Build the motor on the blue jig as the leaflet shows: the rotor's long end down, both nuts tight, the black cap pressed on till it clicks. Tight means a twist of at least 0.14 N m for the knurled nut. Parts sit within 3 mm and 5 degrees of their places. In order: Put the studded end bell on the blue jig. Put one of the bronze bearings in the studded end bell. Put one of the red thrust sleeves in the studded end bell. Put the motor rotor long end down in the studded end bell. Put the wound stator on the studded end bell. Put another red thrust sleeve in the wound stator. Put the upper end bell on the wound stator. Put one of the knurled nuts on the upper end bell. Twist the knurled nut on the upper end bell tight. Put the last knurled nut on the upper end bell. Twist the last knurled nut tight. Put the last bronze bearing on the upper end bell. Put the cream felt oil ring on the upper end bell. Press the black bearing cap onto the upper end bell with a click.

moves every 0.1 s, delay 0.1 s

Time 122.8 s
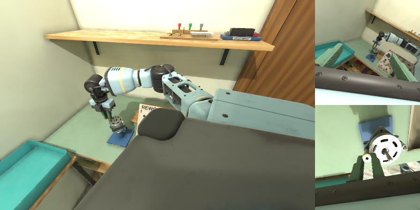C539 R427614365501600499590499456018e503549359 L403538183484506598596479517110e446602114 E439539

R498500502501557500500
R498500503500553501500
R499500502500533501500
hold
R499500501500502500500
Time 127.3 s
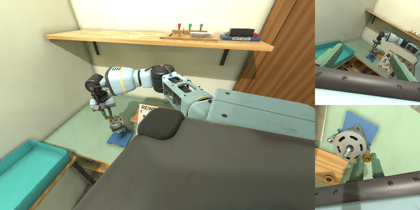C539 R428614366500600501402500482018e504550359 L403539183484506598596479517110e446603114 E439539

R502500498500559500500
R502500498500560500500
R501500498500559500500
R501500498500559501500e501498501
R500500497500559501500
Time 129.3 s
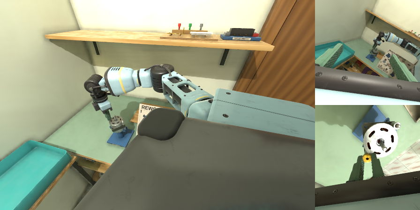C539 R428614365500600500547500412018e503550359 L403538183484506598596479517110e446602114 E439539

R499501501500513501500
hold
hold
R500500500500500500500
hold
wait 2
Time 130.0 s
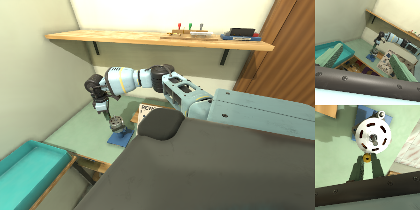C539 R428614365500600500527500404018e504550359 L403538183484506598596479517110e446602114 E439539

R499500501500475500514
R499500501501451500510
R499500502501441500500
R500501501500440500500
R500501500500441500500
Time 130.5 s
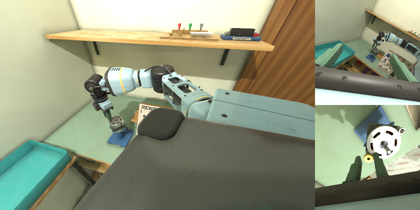C539 R427614366500600500588500452028e504550359 L403538183484506598596479517110e446602114 E439539

R500500500500441500500
R500500500500441500500e499497500
R500500500500440500500
R500500500501441500500
R501500500500441500500
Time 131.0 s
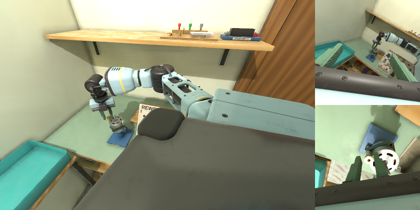C539 R427614366500600500583500556028e504550359 L403538183484506598596479517110e446602114 E439539

R501500500500440500500
R500500501500440500500
R500501500500441500500
R500500500500441500500e499497500
R500500500501441500500
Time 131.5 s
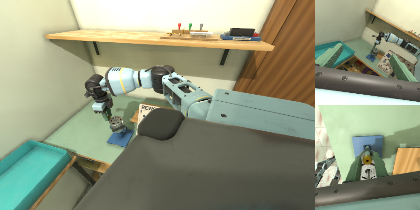C539 R427615366500600500487500599028e504550359 L403538183484506598596479517110e446602114 E439539

R499499500501441500500
R500500500500441499500
R500500500500440499500
R500500500500440500500
R500500500500440500500
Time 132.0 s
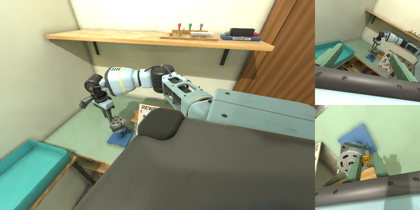C539 R427614366500600501405500533028e504550359 L403538183484506598596479517110e446602114 E439539

R500500500500441500500
R500500500500441500500e499497500
R500500500500440500500
R500500501500440499500
R500501500500441499500
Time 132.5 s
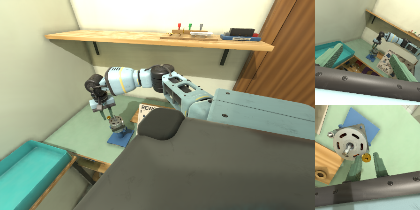C539 R427615366500600500428500430028e503550359 L403538183484506598596479517110e446602114 E439539

R500500500500445500500
R500500500500465500500
hold
R500500500500498500500
hold
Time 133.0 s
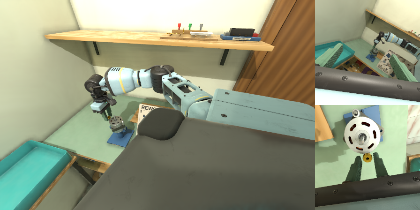C539 R427615366500600500474500404028e504550359 L403538183484506598596479517110e446603114 E439539

hold
R500500500500525500481
R501500501500549500500
R501500501500559500500e501497501
R501500500500559500500
R501500500500559500500
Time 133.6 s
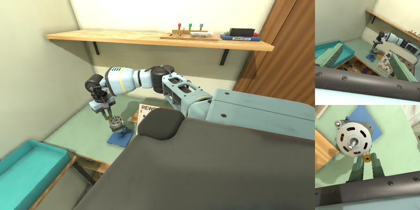C539 R428614366500600500419500442018e504550359 L403538183484506598596479517110e446602114 E439539

R501500499500560500500
R501500499500560500500
R501500498500559500500
R500500498500559500500e500498500
R500500498500559500500
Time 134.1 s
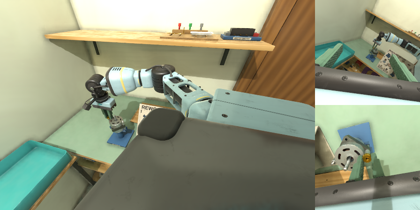C539 R428614366500600501411500546018e504550359 L403538183484506598596479517110e446602114 E439539

R499500498500559501500
R499500498500560501500
R499500498500559501500
R498501498500560501500
R498501498500559500500e498498499
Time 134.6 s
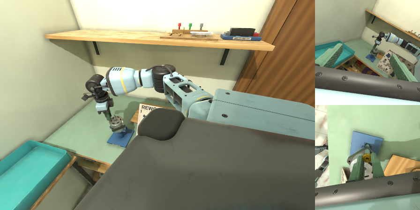C539 R428614365500600500501500600018e505550359 L403538183484506598596479517110e446602114 E439539

R497501499500559500500
R497501499500559500500
R497501500500559501500
R497501500501560501500
R497501501501560501500
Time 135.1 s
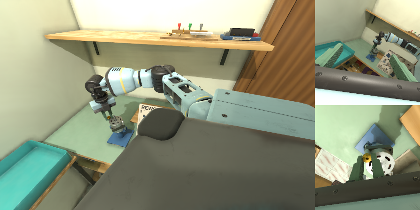C539 R428615365500600500590500544018e504551359 L403538183484506598596479517110e446602114 E439539

R497501501500559501500e498498499
R497501502500560501500
R498501502500559501500
R498501502500559500500
R499501502500560500500
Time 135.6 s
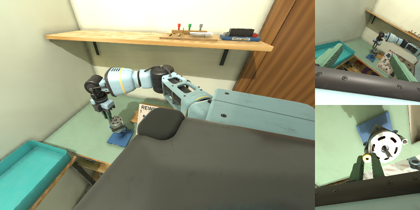C539 R427615365500600500580500440018e503551359 L402539183484506598596479517110e446603115 E439539

R499501502500555500500
R500501502500535500500
R500501501
hold
hold
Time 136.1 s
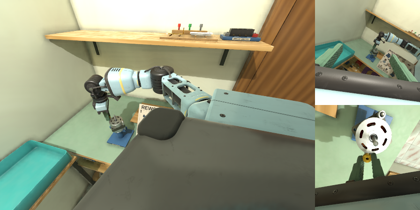C539 R427615366500600500527500404018e503551359 L403539183484506598596479517110e446603115 E439539

R500501501500476500514
R500501501500451500510e501497501
R500500501500441500500
R500499500500441500500
R500498500500441500500
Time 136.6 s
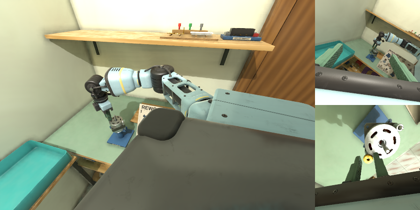C539 R428615366500600500582500442028e504550359 L403538183484506598596479517110e446602114 E439539

R501500500500440500500
R500501500500440500500
R500501500500441500500
R500500500500441500500e500497500
R500499500500441500500
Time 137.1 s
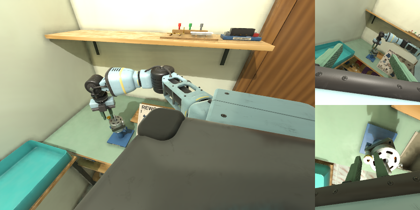C539 R427615366500600500588500547028e504550359 L403538183484506598596479517110e446602114 E439539

R500499500500440500500
R501500500500440500500
R500500500500441500500
R500500500500441500500
R500501500500441500500
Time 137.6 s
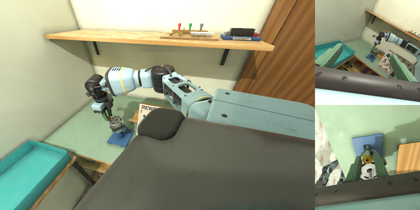C539 R427614366500600500498500600028e504551359 L403538183484506598596479517110e446602114 E439539

R500500500500441500500e500497500
R500500500500441500500
R500500500500441500500
R500501500500440499500
R500500500500441499500
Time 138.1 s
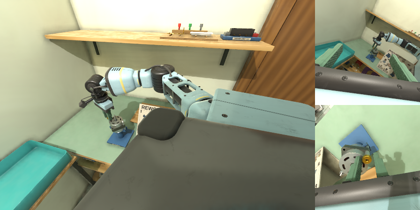C539 R428615365500600501410500543028e504550359 L403538183484506598596479517110e446602114 E439539

R500500500500441500500
R500500500500441500500
R500500500500441500500e499497500
R500500500500440500500
R500500500500440500500
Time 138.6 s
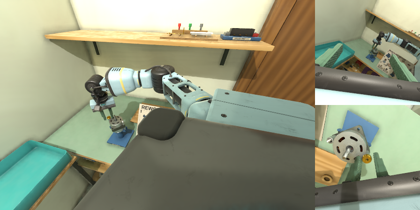C539 R428615366500600501421500439028e504550359 L403538183484506598596479517110e446602114 E439539

R500500500500445499500
R500500500500465499500
R500500500500487500500
hold
hold
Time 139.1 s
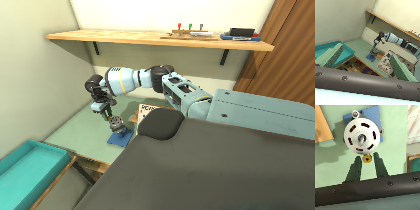C539 R428615366500600500473500404028e504550359 L403538183484506598596479517110e446602114 E439539

R500500500500525500481
R500500500500549500500
R500500501500559500500e500498500
R500500500500559500500
R500500500500559500500
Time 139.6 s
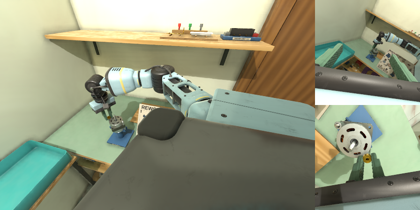C539 R428615366500600500418500442018e504550359 L403538183484506598596479517110e446602114 E439539

R500500500500559500500
R500500500500559500500
R500500500500559501500
R500500500500559501500e500497501
R499500500500559500500
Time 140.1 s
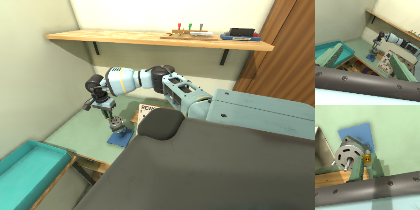C539 R428615366500600500411500546018e504550359 L403538183484506598596479517110e446602114 E439539

R499500500500560500500
R499500500500560501500
R499500500500559501500
R499500500500559500500
R499500500500559500500
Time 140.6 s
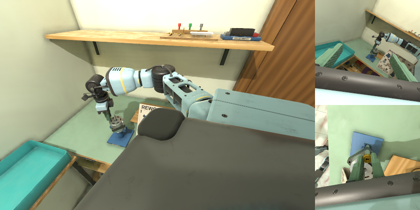C539 R428615365500600500501500600018e504550359 L403538183484506598596479517110e446602114 E439539

R499501500501559500500e499498500
R499501500501559501500
R499501500500560501500
R499501500500560500500
R499501501500559500500
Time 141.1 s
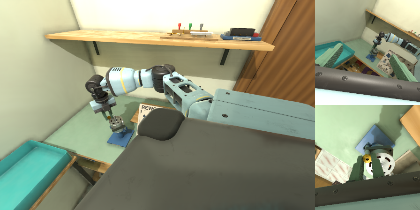C539 R428615365500600500590500543018e504550359 L403538183484506598596479517110e446602114 E439539

R499501501500559500500
R499501501500559500500e499498499
R499501501500559501500
R499501501500559501500
R499501501500560500500
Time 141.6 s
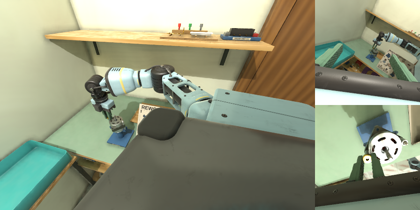C539 R428615366500600500580500440018e504551359 L403538183484506598596479517110e446602114 E439539

R500500501500555500500
R500500501500535500500
R500500500500513500500
hold
hold
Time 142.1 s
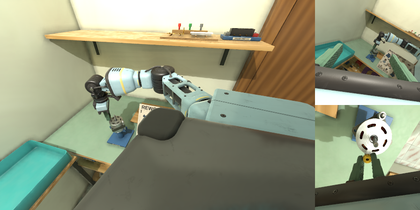C539 R428615366500600500528500404018e504551359 L403538183484506598596479517110e446602114 E439539

R500500500500475500515
R499500500500451500510e500497500
R499500500500441500500
R499500500500441500500
R501501500500441500500
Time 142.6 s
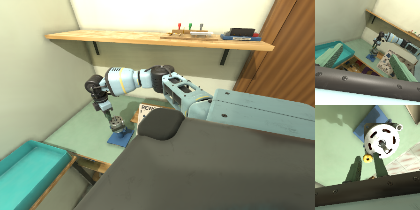C539 R427615366500600500582500443028e504550359 L403538183484506598596479517110e446602114 E439539

R501501501500441500500
R500500501500440500500
R499500500500440500500e499497500
R499500500500441500500
R500500500501441500500
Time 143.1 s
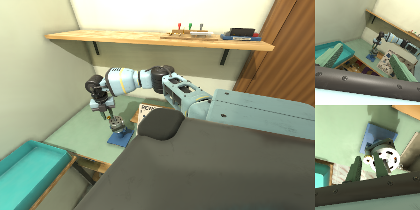C539 R427615366500600500588500548028e504550359 L403538183484506598596479517110e446602114 E439539

R500500500500441500500
R501500500500441500500
R500500500500441500500
R500500500500440500500
R500500500500440500500e499497500
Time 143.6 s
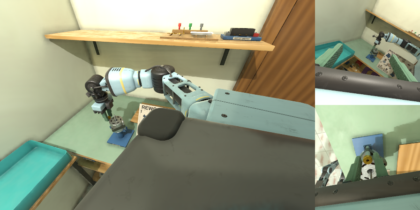C539 R427615365500600500498500600028e504551359 L403538183484506598596479517110e446602114 E439539

R500500500500441500500
R500500500500441500500
R500500500500441500500
R500500500500440500500
R500500500500440500500
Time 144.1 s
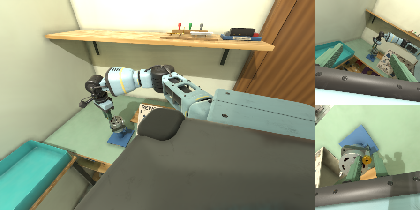C539 R427615365500600500410500543028e504550359 L403538183484506598596479517110e446602114 E439539

R500501500500441500500
R500500500501441500500e499497500
R500500500501440500500
R500499500500441500500
R500500500500441499500
